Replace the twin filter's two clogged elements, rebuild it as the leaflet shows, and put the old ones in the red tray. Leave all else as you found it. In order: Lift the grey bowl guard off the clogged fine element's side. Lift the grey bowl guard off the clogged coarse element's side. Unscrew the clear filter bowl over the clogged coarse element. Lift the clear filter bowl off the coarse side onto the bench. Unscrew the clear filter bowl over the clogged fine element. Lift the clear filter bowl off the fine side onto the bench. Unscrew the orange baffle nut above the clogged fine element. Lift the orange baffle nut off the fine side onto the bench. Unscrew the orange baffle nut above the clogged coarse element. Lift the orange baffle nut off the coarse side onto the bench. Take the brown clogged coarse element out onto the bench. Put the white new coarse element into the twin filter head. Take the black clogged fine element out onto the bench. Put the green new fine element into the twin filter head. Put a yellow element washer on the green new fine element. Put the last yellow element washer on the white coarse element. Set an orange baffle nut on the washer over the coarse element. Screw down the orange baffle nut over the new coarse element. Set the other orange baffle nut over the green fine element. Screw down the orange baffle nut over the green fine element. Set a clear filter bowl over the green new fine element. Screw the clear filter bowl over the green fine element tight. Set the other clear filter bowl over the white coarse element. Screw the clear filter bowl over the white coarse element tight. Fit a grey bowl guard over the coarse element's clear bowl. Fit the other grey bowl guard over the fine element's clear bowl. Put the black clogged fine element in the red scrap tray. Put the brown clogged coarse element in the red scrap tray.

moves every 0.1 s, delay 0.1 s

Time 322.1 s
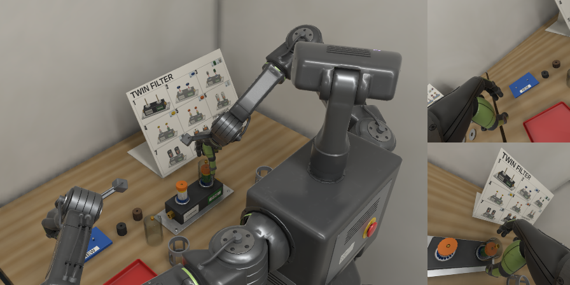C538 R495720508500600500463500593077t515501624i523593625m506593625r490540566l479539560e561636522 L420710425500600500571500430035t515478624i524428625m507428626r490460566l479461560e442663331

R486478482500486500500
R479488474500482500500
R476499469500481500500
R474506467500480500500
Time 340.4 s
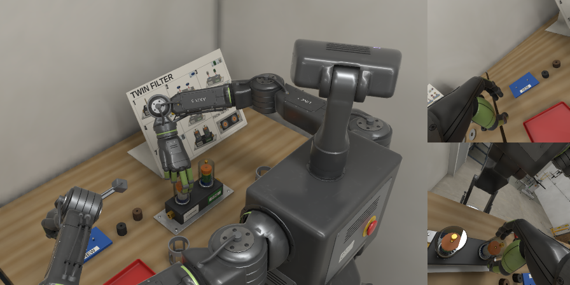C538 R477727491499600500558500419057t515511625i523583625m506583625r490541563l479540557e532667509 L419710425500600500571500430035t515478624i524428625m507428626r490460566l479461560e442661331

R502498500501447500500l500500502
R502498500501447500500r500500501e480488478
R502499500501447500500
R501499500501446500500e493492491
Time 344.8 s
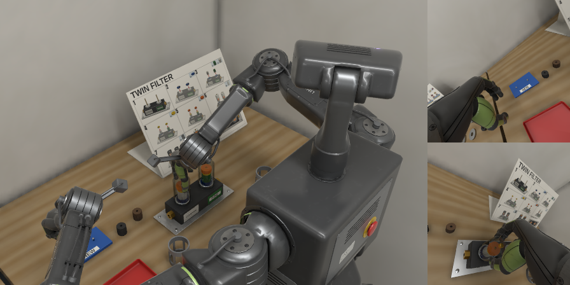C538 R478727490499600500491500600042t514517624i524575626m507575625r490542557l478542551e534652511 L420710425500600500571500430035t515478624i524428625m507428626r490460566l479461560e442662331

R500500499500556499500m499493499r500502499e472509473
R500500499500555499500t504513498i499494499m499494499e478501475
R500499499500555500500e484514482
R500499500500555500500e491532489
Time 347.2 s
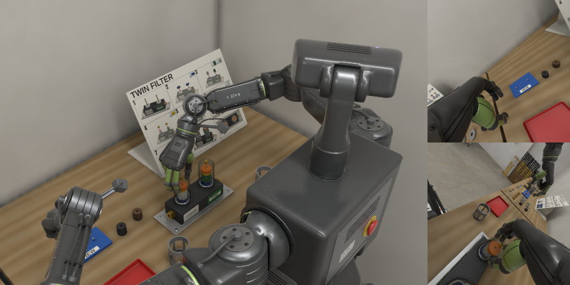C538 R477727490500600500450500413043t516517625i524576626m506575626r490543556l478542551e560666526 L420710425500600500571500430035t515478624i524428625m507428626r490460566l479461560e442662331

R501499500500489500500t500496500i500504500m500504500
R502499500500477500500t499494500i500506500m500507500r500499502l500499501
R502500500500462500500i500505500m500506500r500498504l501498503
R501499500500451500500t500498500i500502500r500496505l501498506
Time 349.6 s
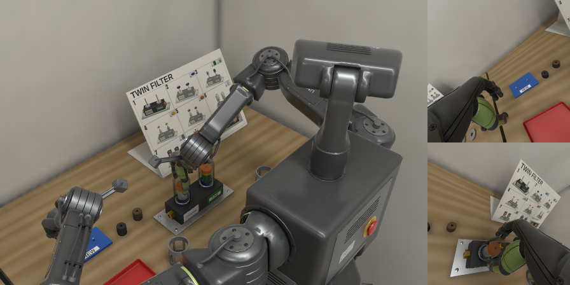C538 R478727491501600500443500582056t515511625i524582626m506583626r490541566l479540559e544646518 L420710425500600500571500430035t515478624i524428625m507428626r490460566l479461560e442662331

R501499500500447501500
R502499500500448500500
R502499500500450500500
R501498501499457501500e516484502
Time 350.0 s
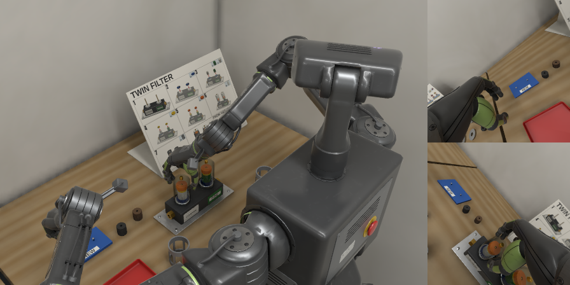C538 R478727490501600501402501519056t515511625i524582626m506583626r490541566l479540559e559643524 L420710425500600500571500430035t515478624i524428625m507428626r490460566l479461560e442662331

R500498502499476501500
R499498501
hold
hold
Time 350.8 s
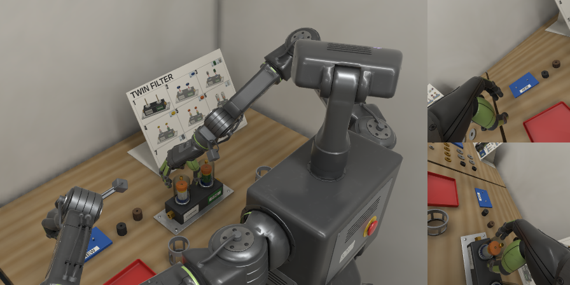C538 R478727490500600500400500498050t515514625i524579626m506579626r490541566l479540559e561640524 L420710425500600500571500430035t515478624i524428625m507428626r490460566l479461560e442662331

Rt500504500i500495500m500494500
Rt500504500i500495500m500495500
Rt499504500i500499500m500499500
R502499500t500505499i500497499m500497499
Rt501513498i499493499m500493498r500500498l500500498
Rt501520496i499489498m500489497r500500497
R502499500500513500500t501520496i499488498m500489497l500500497
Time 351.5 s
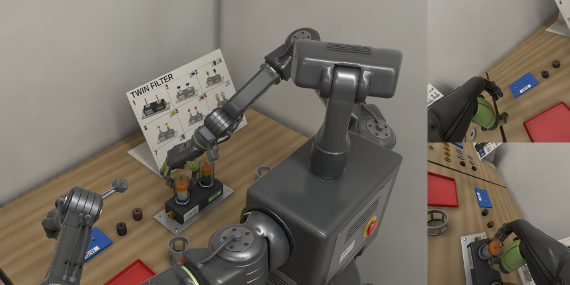C538 R478727491500600500400500498043t515518624i524576625m506575626r490541564l479540558e561640524 L420710425500600500571500430035t515478624i524428625m507428626r490460566l479461560e442662331

R502499500500532500500t501521496i499487498m500488497r500500497
R501499500500546500500t502520496i499488498r500500497l501501498
R501499500500551500500t503518496i498489498m500489497r500500497l501501498
R501499500500552500500t503517497i498491499m500490498r500500497l500501498e461507482
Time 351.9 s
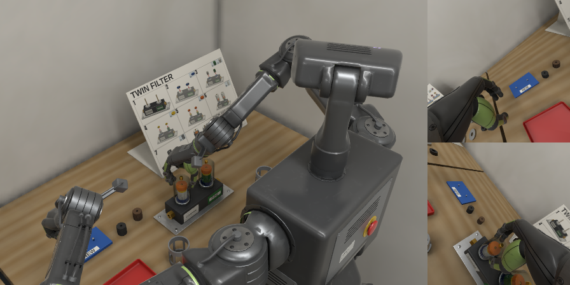C538 R478727490500600499415501553042t515518624i524575625m506575625r490541561l479540555e554646523 L420710425500600500571500430035t515478624i524428625m507428626r490460566l479461560e442662331

R501499500501553500500t503515498m500491498l500500498
R501499500501554500500t502514498i499492499m500492498r500501497l500500498
R501500500500553500500t502514498i499493499m500493498l500501498
R501500500500552500500t502512498i499494499m500494498
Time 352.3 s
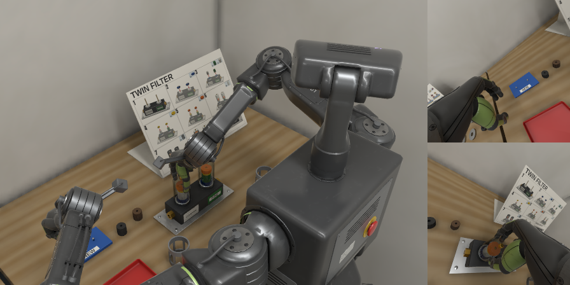C538 R477727491499600500478500597043t515517625i524575626m506574626r490541557l479541552e538651514 L420710425500600500571500430035t515478624i524428625m507428626r490460566l479461560e442662331

R501500500500552499500i499495499m500495498r499501499l500501499
R501500500500553499500t503511498e473510475
R501500500500553499500t503512498r499501499l500500499e475502474
R501499500500553500500t503516498i499493499m500493499r500501499
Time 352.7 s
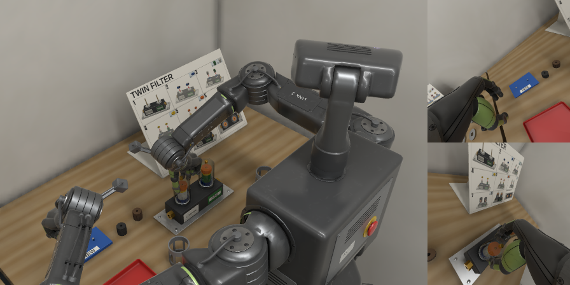C538 R478727490500600500551500586043t515517624i523575625m506574625r490542556l478542551e527654504 L420710425500600500571500430035t515478624i524428625m507428626r490460566l479461560e442662331

R500499500500553500500t503519497i499491499m500491498e488525488
R501500501499552500500
R501500501499553500500t504517497i499490498
R501500501500553500500t504515497i499492498
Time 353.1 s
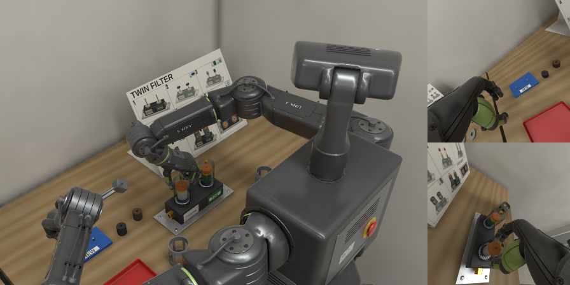C538 R477727490500600500597500526042t514518624i524575626m506575626r490543556l478542551e523663500 L420710425500600500571500430035t515478624i524428625m507428626r490460566l479461560e442662331

R501500501500553500500t504514498m500492498
R501500501500553501500t503513498i499493499m500493498e507503508
R501500501500553501500t503514498i499492499m500492498
R501499501500554501500t503515498
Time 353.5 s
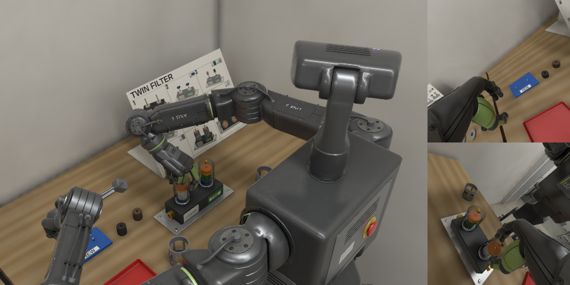C538 R477727490500600501587500451043t513518624i524575625m507575626r490543556l478542551e526666504 L420710425500600500571500430035t515478624i524428625m507428626r490460566l479461560e442662331

R501500501499553501500t506515498m499491498
R501500501499553501500
R501499501500554501500t512514498
R501499501499544500500
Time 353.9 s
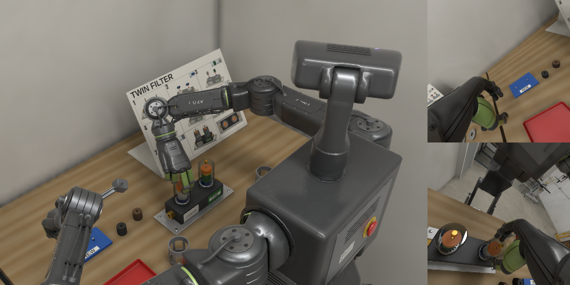C538 R477728490500600501521501402042t511518624i524575625m506575626r490543556l478542551e540668516 L420710425500600500571500430035t515478624i524428625m507428626r490460566l479461560e442662331

R502499502499522500500t511511498i498493499m500494498
R502499501499507501500t510510499i498494499
Rt510509499i498495499
Rt511511499i498494499
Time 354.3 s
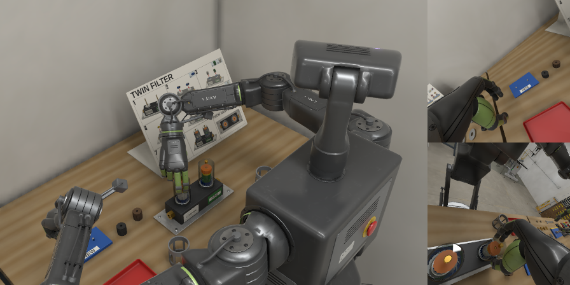C538 R477728490500600500511500401042t510518624i524575625m506575625r490543556l478542551e545669519 L419710425500600500571500430035t515478624i524428625m507428626r490460566l479461560e442662331

R502499501500501500500t506506500i499497500m500497500
R502499501500499500500t500501500i501500500m500500501
R502499501500495500500t500498500i500502500m500502500
R502499501500489500500t500496500i500504500m500504499
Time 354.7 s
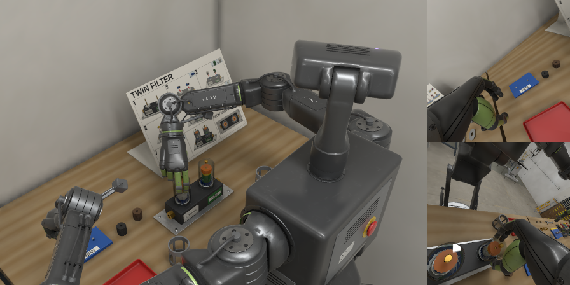C538 R477728490500600500516500401046t509516624i524577626m506577626r490543556l478542551e544669518 L420710425500600500571500430035t515478624i524428625m507428626r490460566l479461560e442662331

R502499501501476500500t502492500i500508500m500508499r500499502l500499501
R501499500501459501500t504494500i500506500m500507499r500497503l501497503
R501499499500449501500t504497500m500504500r500498506l500499504
R501499499500445500500t503500500r500499504l500499503
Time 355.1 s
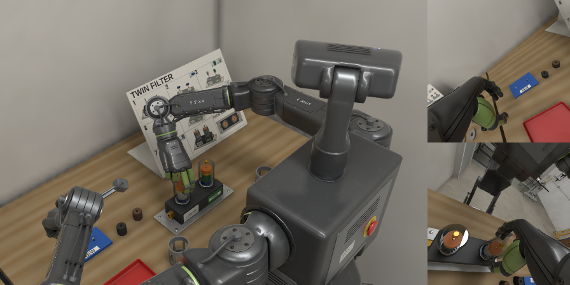C538 R477728491499600500570500428059t513510624i524583626m506584625r490540560l478540554e532668510 L420710425500600500571500430035t515478624i524428625m507428626r490460566l479461560e442662331

R501499499500445500500m500499500r500500503l500501504e471490470
R502499499501445500500t501500500m500499500r500500502l501499504
R503499500501445500500r500500502l501499504
R502499500501445500500r500500502
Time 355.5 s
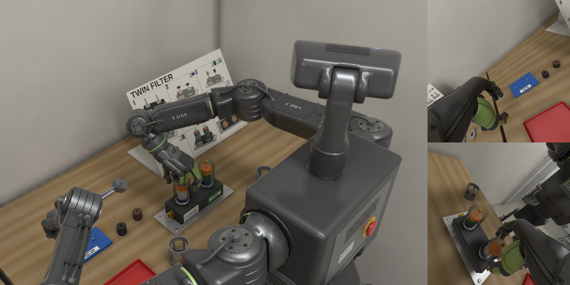C538 R478728491500600500600500501058t514510624i524583626m506583625r490540564l479539559e524663501 L420710425500600500571500430035t515478624i524428625m507428626r490460566l479461560e442662331

R502499500501445500500r500500502e499498499 Le500500501
R501498500501445500500r500500502
R501499500500445500500
R501498500500445500500
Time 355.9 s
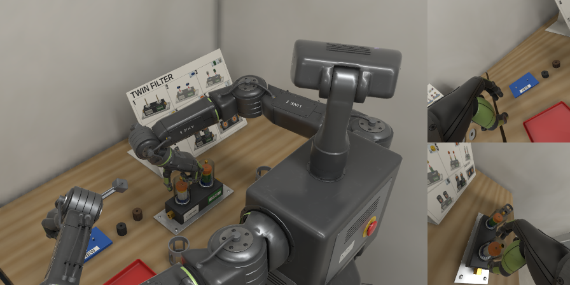C538 R477728491499600500574501567058t514510624i524583626m506583625r490540565l479539560e525660503 L420710425500600500571500430035t515478624i524428625m507428626r490460566l479461560e442662331

R502499500500447500500
R502499500501446500500
R502499500501445500500
R502499500500446500500
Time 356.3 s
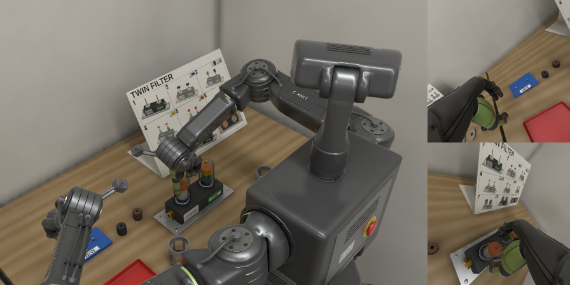C538 R477728491500600500493500600058t514510624i524583626m506583625r490540566l479539560e533652510 L420710425500600500571500430035t515478624i524428625m507428626r490460566l479461560e442662331

R502498500500458500500
R502498500500479500500
hold
hold
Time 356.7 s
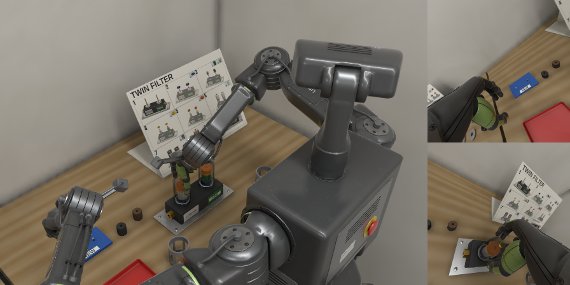C538 R478728491500600500464500593058t514510624i524583626m506583625r490540566l479539560e539649515 L420710425500600500571500430035t515478624i524428625m507428626r490460566l479461560e442662331

hold
hold
R502495500t501494500i499506500m500506500
R502490500t501487500i499513500m500513500
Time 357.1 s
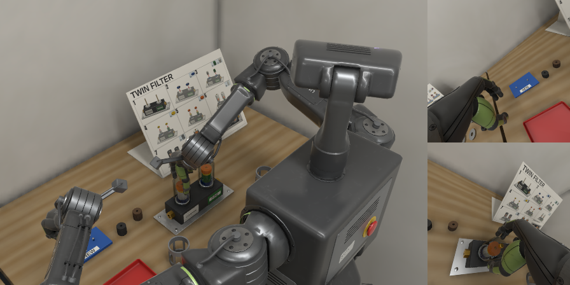C538 R478726491500600500465500594065t515507624i524587626m506587625r490540566l479539560e539648515 L420710425500600500571500430035t515478624i524428625m507428626r490460566l479461560e442662331

R502482500t500488500i500512500m500512500
R502477498500499500500
R501475490500493500500
R501478481500486500500
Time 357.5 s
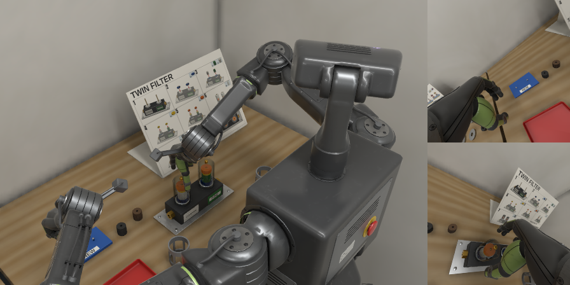C538 R478717488500600500459500591085t515497624i524597626m506597625r490540566l479539560e541643515 L420710425500600500571500430035t515478624i524428625m507428626r490460566l479461560e442662331

R501486471500482500500
R501495465500481500500
R501502463500481500500
R501506464500481500500
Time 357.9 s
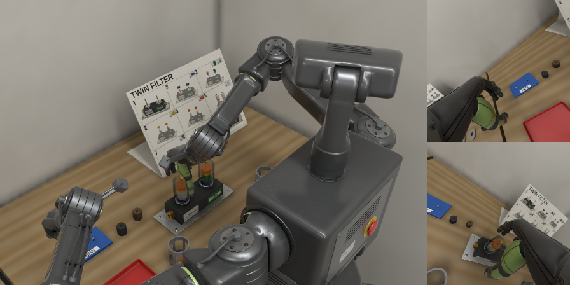C538 R478716475500600501438500578085t515497624i524597626m506597625r490540566l479539560e539641512 L420710425500600500571500430035t515478624i524428625m507428626r490460566l479461560e442662331

R501513467499481500500
R501519469499481500500
R501522472500481501500
R502524473500481501500
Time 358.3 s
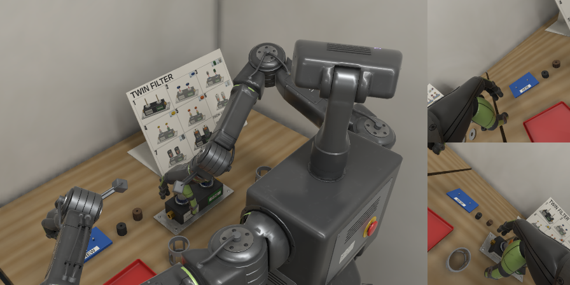C538 R477725460500600501416500555085t515497624i524597626m506597625r490540566l479539560e534645509 L420710425500600500571500430035t515478624i524428625m507428626r490460566l479461560e442662331

R502524473500481500500
R501525474500481500500
R501525479499483500500
R501524484499485500500
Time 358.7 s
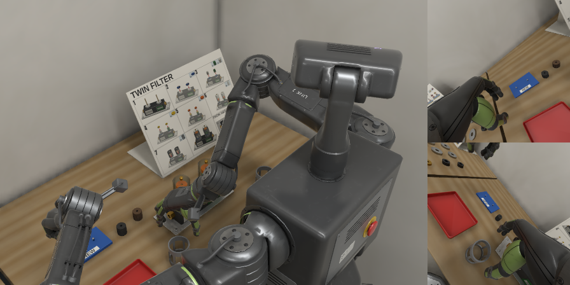C538 R477734451501600500406501533085t515497624i524597626m506597625r490540566l479539560e529652507 L420710425500600500571500430035t515478624i524428625m507428626r490460566l479461560e442662331

R501514491500491501500
R502504497500497501500
hold
hold
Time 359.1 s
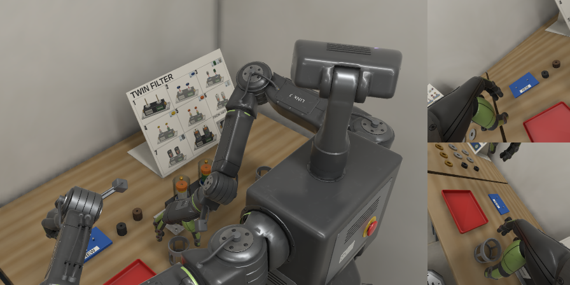C538 R477738448500600500403500525085t515497624i524597626m506597625r490540566l479539560e528655506 L420710425500600500571500430035t515478624i524428625m507428626r490460566l479461560e442662331

hold
hold
R500499501
hold
hold
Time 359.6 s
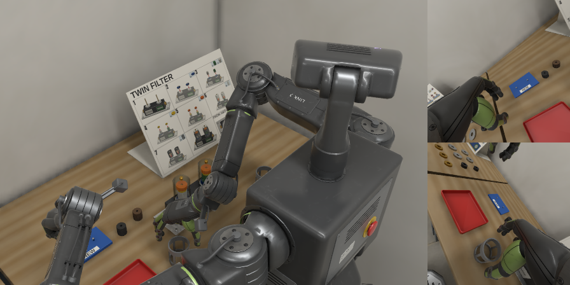C538 R477738449500600500403500525085t515497624i524597626m506597625r490540566l479539560e529655506 L420710425500600500571500430035t515478624i524428625m507428626r490460566l479461560e442662331

R501498500
hold
hold
R502504499t500513500i500489500m500488500
R502509499
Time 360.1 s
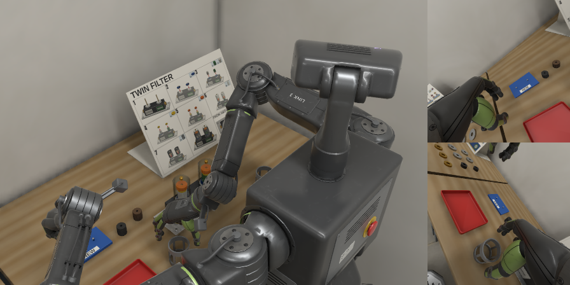C538 R477738448500600500403500525084t515497624i524596626m506596625r490540566l479539560e528655506 L420710425500600500571500430035t515478624i524428625m507428626r490460566l479461560e442662331

R502511500t500512500i500490500m500488500
R501511501t500511500i500490500m500489500
R501508500t500505500i500491500m500495500
R502504500t500498500i500496500m500495500e500511501
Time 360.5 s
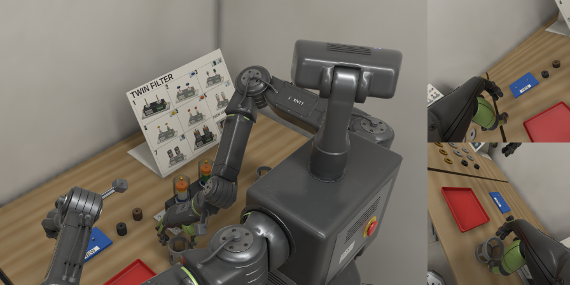C538 R477743448500600500403500525052t515513624i524581626m506580626r490540566l479539560e528659506 L420710425500600500571500430035t515478624i524428625m507428626r490460566l479461560e442662331

R502502500t501503500m500497500
Rt501515498i499495499m500493498r500501498l500501498
Rt502526496i499490498m500491497r500500497l501500497
R501499500t502527495i499488498m500489497r500500497l501500497
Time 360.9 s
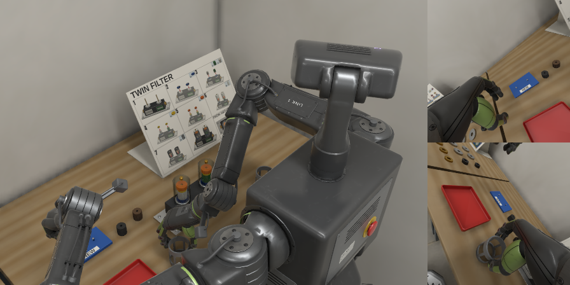C538 R477744448500600500403500525050t515514624i524579625m506578625r490541564l479539558e528661506 L420710425500600500571500430035t515478624i524428625m507428626r490460566l479461560e442662331

Rt502527495i499486498m500487497r500500497l501501497
Rt502525495r500500497l501500497
Rt502524495i498487498m500488497r500500497l500500498
Rt502523496i498488499m499489498r500500497l500500498
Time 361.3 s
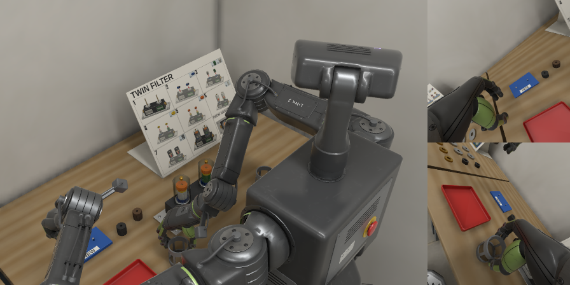C538 R477744448500600500403500525049t515514624i524579625m507578625r490540560l479539554e528661506 L420710425500600500571500430035t515478624i524428625m507428626r490460566l479461560e442662331

Rt502521497i499489499m499490498r500501497l500500498
R501495500t502520497i499490499l500501498
R502489501t501518497m500491498
R502476507500501500500t501517497i499491498m500492498r499501499l500501499
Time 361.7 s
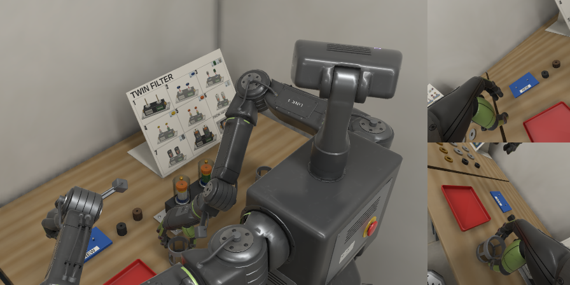C538 R477742448500600500403500525049t515514624i524579626m506578625r490541557l479540552e529659507 L420710425500600500571500430035t515478624i524428625m507428626r490460566l479461560e442662331

R502463514500503500500t501517498i499491499l500501499
R501455523500504500500r500501499
R502454529500504500500t501518497r500501499l500501499
R502454531500504500500
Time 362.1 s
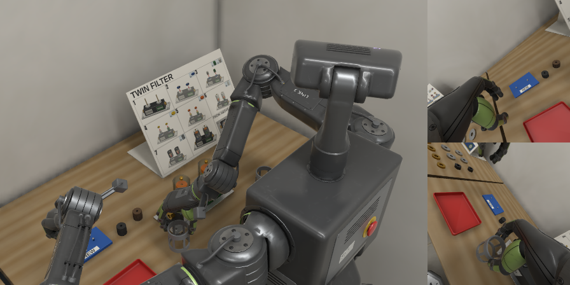C538 R477725458500600500405500530049t515514624i524579626m506578625r490542556l478541551e537646512 L420710425500600500571500430035t515478624i524428625m507428626r490460566l479461560e442662331

R501455531500504500500
R501456532500504500500
R502458535500504500500
R502468542500504500500
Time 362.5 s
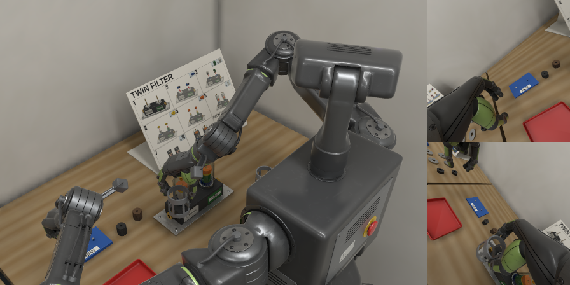C538 R477707472500600500407500536049t515514624i524579626m506578625r490542556l478542551e551634518 L420710425500600500571500430035t515478624i524428625m507428626r490460566l479461560e442662331

R502480547500504500500
R502495543500504500500
R501504533500503500500
R501506518
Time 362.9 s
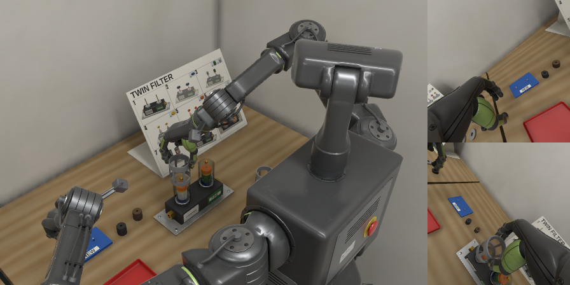C538 R478703489500600500409500541049t515514624i524579626m506578625r490542556l478542551e562635523 L420710426500600500571500430035t515478624i524428625m507428626r490460566l479461560e442662331

hold
hold
hold
hold
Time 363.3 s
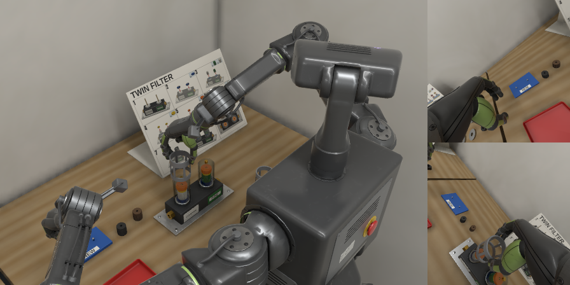C538 R477704491500600500409500541049t515514624i524579626m506578625r490542556l478542551e563635523 L420710425500600500571500430035t515478624i524428625m507428626r490460566l479461560e442662331

hold
R502506500
R501513500e496503500
R501512500e496504500
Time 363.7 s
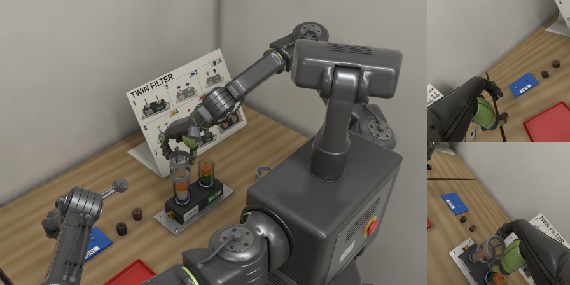C538 R478706491500600500409500541049t515514624i524579626m506578625r490542556l478542551e562636523 L420710425500600500571500430035t515478624i524428625m507428626r490460566l479461560e442662331

R501506500500502501500t500518497r500501500
R502503500500507500500
R502502500500513500500
R501501499500516500500
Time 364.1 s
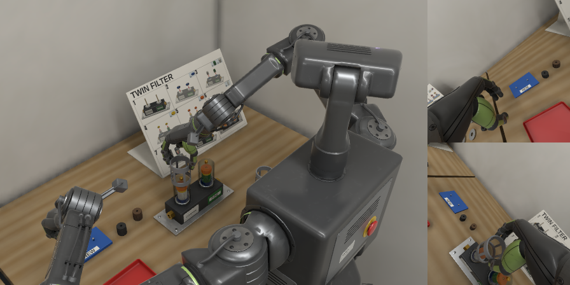C538 R478709491500600500413500550049t514514624i524579626m506578625r490543556l478542551e559637523 L420710425500600500571500430035t515478624i524428625m507428626r490460566l479461560e442662331

R502502499500517500500
R502502500500517500500
R502501500500515500500
R501500500500509500500
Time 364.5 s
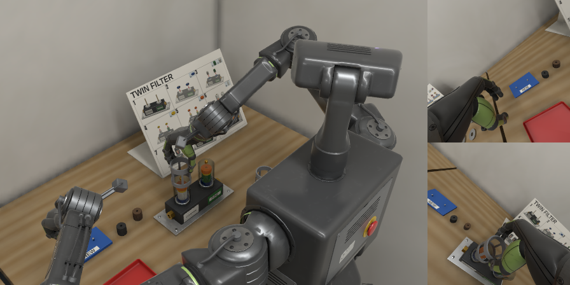C538 R478710491500600500426500568049t514514624i524579626m506578625r490543556l478542551e553637520 L420710425500600500571500430035t515478624i524428625m507428626r490460566l479461560e442662331

hold
hold
hold
R502509500
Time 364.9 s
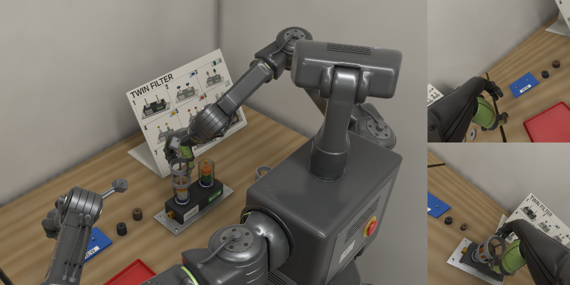C538 R478711491500600500430500571049t514514624i524579626m506578625r490543556l478542551e553637520 L420710425500600500571500430035t515478624i524428625m507428626r490460566l479461560e442662331

R502520500
R502526500
R501524500500502500500
R501515499500508500500
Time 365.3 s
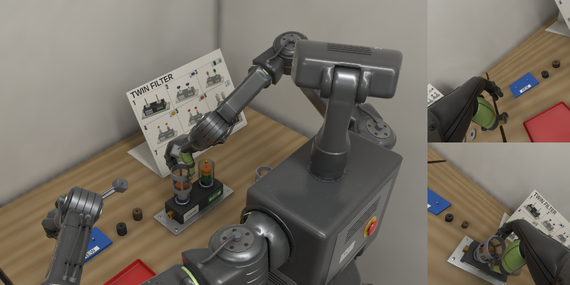C538 R478719491500600500430500572049t514514624i524579626m506578625r490543556l478542551e550643520 L420710425500600500571500430035t515478624i524428625m507428626r490460566l479461560e442662331

R502506499500515501500
R502501500500518501500
R502501500500519500500
R502502500500519499500
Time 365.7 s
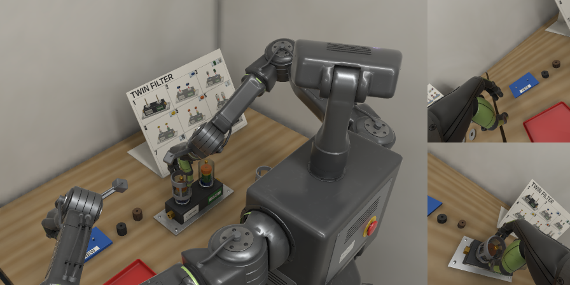C538 R478722490500600500450500587049t514514624i524579626m506578625r490543556l478542551e544645517 L420710425500600500571500430035t515478624i524428625m507428626r490460566l479461560e442662331

R501502500500517500500
R501500500500511500500
hold
hold
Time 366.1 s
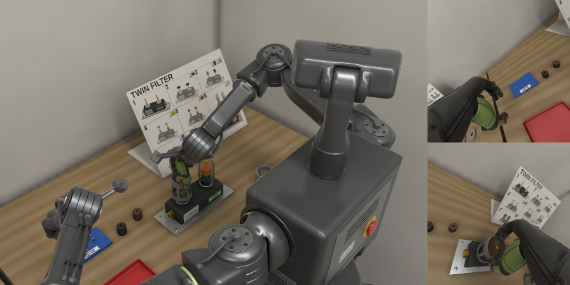C538 R478723490500600500466500594049t514514624i524579626m506578625r490543556l478542551e540647515 L420710425500600500571500430035t515478624i524428625m507428626r490460566l479461560e442662331

Rt502518497i499490498m501491498
R502500500t503523496i499488498m501489497
R501505500t504536490i498481496m500482495r500500501l501500501
R501511500t505543486i498478495m499479493
